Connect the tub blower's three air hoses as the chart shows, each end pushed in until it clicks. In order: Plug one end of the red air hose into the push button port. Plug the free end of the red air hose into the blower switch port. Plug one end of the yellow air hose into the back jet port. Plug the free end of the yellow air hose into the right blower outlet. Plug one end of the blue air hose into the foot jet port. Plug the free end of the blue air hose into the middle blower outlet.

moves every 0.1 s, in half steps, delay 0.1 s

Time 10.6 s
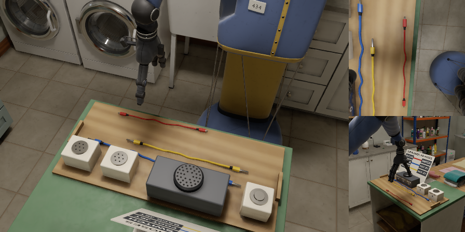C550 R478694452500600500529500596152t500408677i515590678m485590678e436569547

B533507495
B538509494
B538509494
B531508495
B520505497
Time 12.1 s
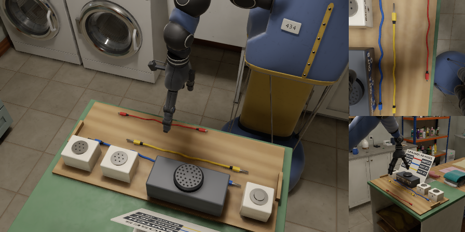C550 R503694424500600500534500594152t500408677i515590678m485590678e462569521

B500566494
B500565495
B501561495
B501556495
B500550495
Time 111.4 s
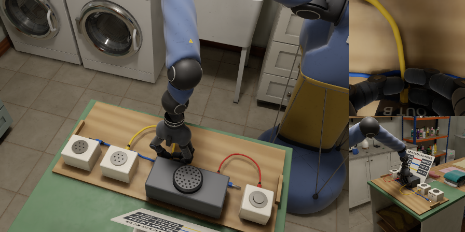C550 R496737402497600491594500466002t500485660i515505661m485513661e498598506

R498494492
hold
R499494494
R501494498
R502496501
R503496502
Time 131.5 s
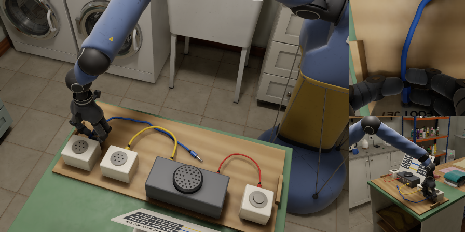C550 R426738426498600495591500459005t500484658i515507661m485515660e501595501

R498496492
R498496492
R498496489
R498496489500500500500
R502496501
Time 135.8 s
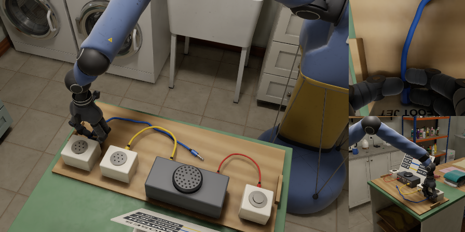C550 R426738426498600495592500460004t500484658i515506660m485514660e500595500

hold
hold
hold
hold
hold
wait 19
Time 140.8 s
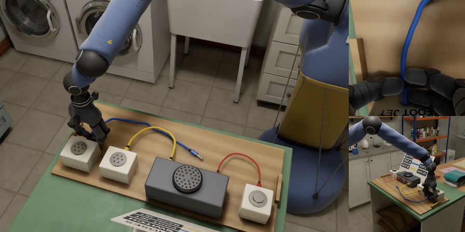C550 R425738424499600496592500461003t500484658i515506660m485514660e501595498

hold
R502496494
R503496499
R503496502
R503496502500500500500
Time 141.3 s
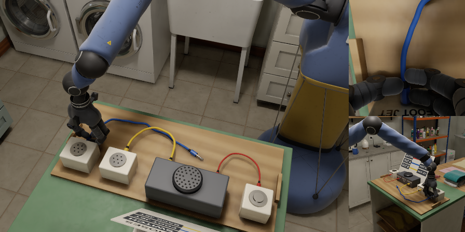C550 R425738424498600496592500461003t500484658i515506660m485514660e501595498

hold
R505496503
R506496506
hold
hold
hold
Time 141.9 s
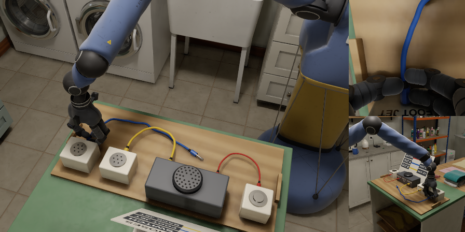C550 R425738424498600495592500461003t500484658i515506660m485513660e501595498

hold
hold
hold
hold
hold
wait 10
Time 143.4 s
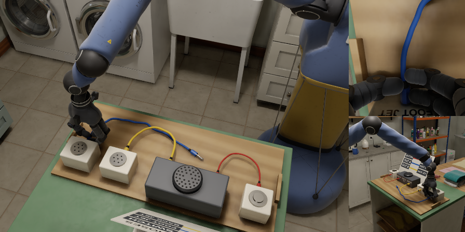C550 R425738424498600495592500461003t500484658i515506660m485513660e501595499

hold
hold
hold
hold
hold
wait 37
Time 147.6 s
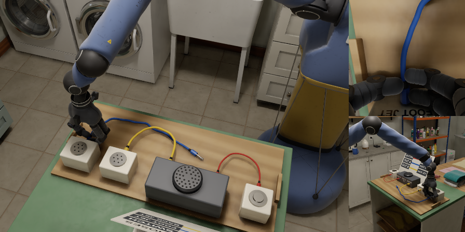C550 R425738424498600495592500461003t500484658i515506660m485513659e501595499

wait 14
Ri500487492m500488494
Rt500508495i500497496m500494497
Rt500498500i500509499m500504500
Rt500493502i500515500m500508501
Rt500492502i500514500m500508501
Rt500493502i500509501m500506501
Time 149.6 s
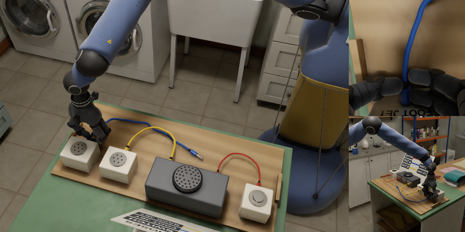C550 R425738424499600495592500461011t500482658i515513659m485517659e501595499

Rt500498499
Rm500501500
Rt500501499
hold
R502496501500498500500
R502498501503492499500
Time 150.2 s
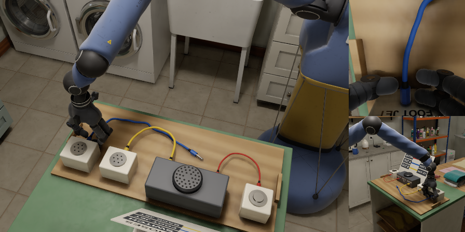C550 R425738424499600496592500462023t500477658i515522660m485522660e501595498

R500498500503488499500
R500498500504484498500
R502498501506484499500
R501498498504486500500
R503496499503488499500
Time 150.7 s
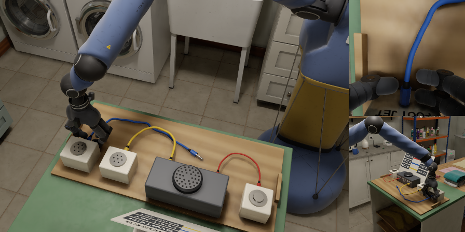C550 R425739424500600499597500474023t500477658i515522660m485522660e502595493

hold
hold
Rt500502500i500497500m500497500
Rt500505500i500495500m500495500
Ri500495500m500495500
R502496501t500504500i500495500m500495500
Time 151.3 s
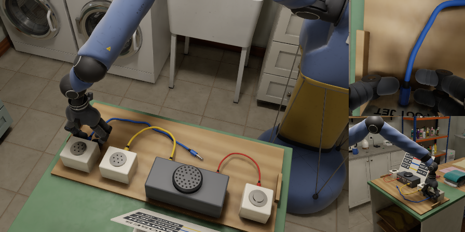C550 R425739424501600500597499478019t500479658i515520660m485520660e503595491

Rt500498500i500495500m500495500
Ri500495500m500495500
Ri500495500m500500499
Ri500494499
Ri500494499
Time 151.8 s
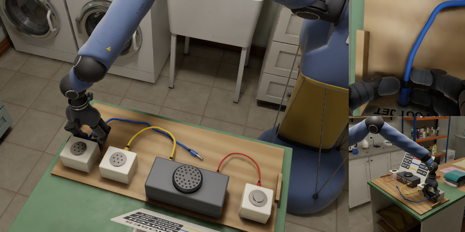C550 R425739424501600500597499478013t500479658i515513661m485514661e503595491

Ri500494499
Rt500504499i500498498m500499500
Rt500510496i500493496m500493498
Rt500516492i500488492m500489494
Rt500517491i500485492m500487494
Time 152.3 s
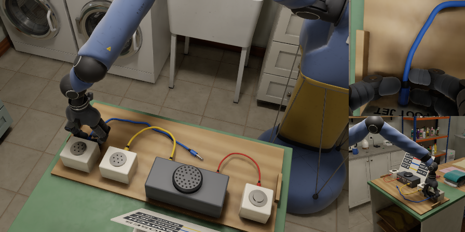C550 R425739424501600500597500478009t500481658i515511661m485514659e503595491

Rm500487494
hold
Ri500486492
Rt500516491m500487493
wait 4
R501496498
R502496494
R500496493
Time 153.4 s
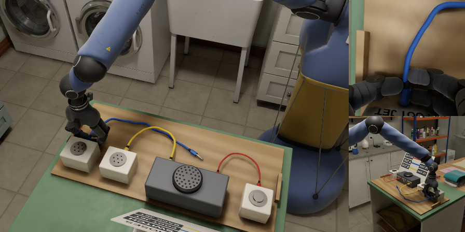C550 R425739424501600500597499477006t500483658i515509660m485514659e503595491

R498496492
R499496490
R499494490
R499494490499498502500
R499494490
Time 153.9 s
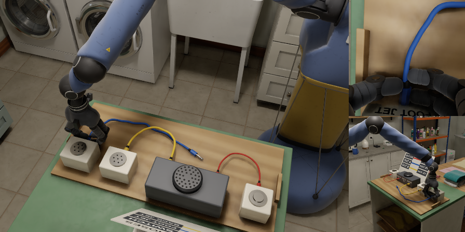C550 R424739424501600500597500477006t500483658i515509660m485514659e502596490

R500494488497498501500
hold
R502492494
R504492498499498502500
R504492498
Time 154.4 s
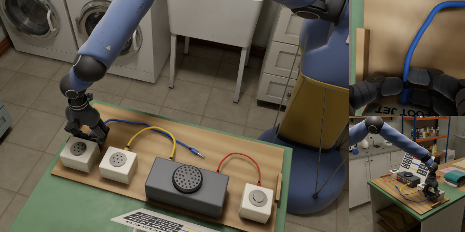C550 R424739423500600498598500478006t500483658i515509660m485514659e502595492

R506492499500498500500
R506492499
R504492500500496500500m500486493
hold
R506494502
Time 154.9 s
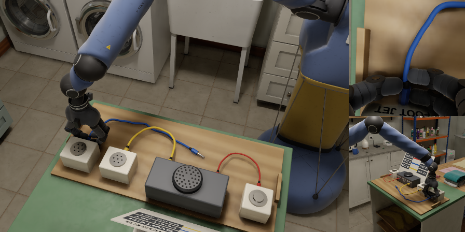C550 R424739424500600498598500479006t500483658i515509660m485513660e502595492

Ri500485492
hold
hold
R503496502500500500500
hold
hold
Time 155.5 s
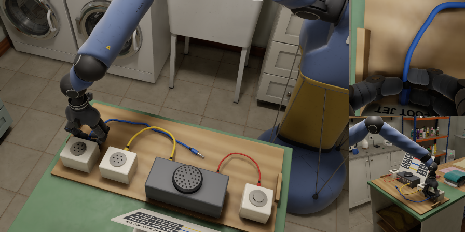C550 R424739424500600499598500479006t500483658i515509660m485513660e502595492

hold
Ri500486492
R503494502499498502500t500510494i500493495m500493495
Rt500499498i500506498m500503498
R504494505t500492500i500512499m500510500
Rt500492501i500514500m500511501
R503494502t500493501i500511500
Rt500497501i500505501m500503501
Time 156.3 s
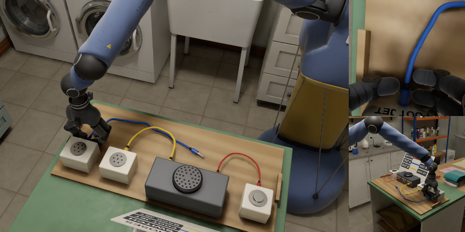C550 R425738424500600498598500479024t500476658i515522660m485522660e502594493

Ri500501500
Rt500501500i500499500
hold
R503490502
R506472506
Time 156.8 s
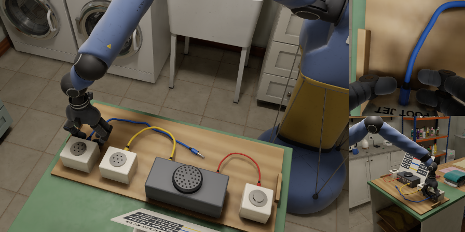C550 R425738424499600498598500480027t500475659i515524660m485524661e502594493

R512454510500498500500
R539448518500492500500
R569454523500486500500
R592468519500474500500
R606484509500462500500e517468530
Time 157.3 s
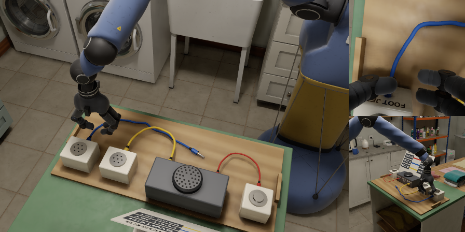C550 R435728428499600497599501488027t500475659i515524660m485524661e507584500

R611494498503456499500e508484529
R607496488503454499500e499498528
R606496490501452498500e499496523
R607496493501452498500e497500527
R607494493500452500500e500496514
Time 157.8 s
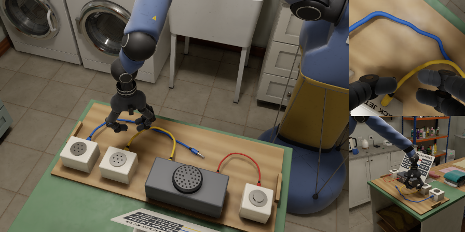C550 R468727426499600498593502536027t500475659i515524660m485524661e511576513

R604496491500454500500e498502511
R605498489501452498500e495506508
R601502491501452498500e497506501
R600498488500452500500e492512502
R596498488500454500500e492510495
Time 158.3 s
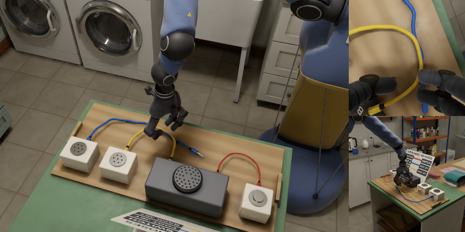C550 R493727424499600498571502571027t500475659i515524660m485524661e511575515

R593508489500456500500e500502478
R581520493501464498500e488518478
R552532498501478498500e468544494
R522536502e469544497
R508520505498498499500e483526501
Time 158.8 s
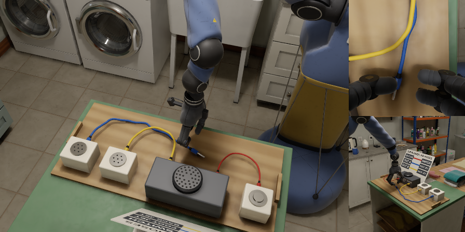C550 R513733422499600498545502589027t500475659i515524660m485524661e509578512

hold
R504494500500500500500
hold
R501500498
R504508491500502500500
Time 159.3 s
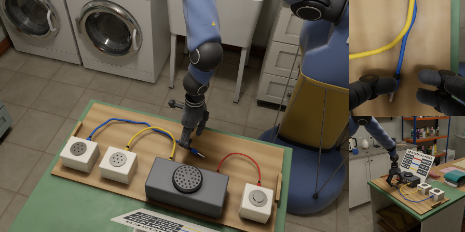C550 R513735422500600498544502590027t500475659i515524660m485524661e507581512

R506518483
R508528477500502500500
R505534477
R503532488500502500500
R505524496
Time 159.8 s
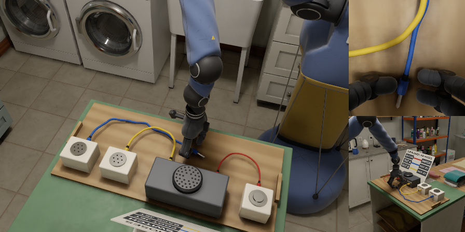C550 R514742417500600499546501589027t500475659i515524660m485524661e506584503

R504516500497502501500
R504508500
hold
hold
R500500500t500504500i500496501m500495500
R498500499
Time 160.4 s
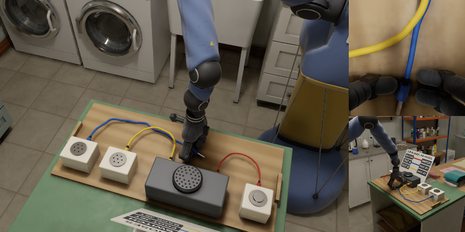C550 R514746417500600498547502588026t500475659i515524659m485523660e505587501

R498500499t500504500
Rt500503500i500495500m500495500
Rt500503500m500495500
Rt500503500i500495500
R502500501t500503500i500496501m500496501
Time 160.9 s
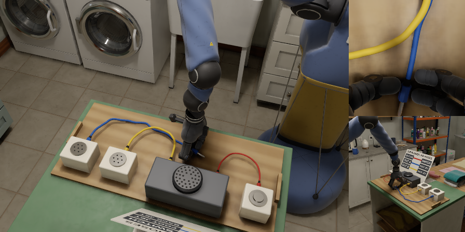C550 R514746416500600498547502588015t500480659i515519659m485517660e505587501

Rt500504500i500496501m500496501
Rt500498500i500496501m500500501
Ri500495500m500501500
Ri500495500
Ri500495500
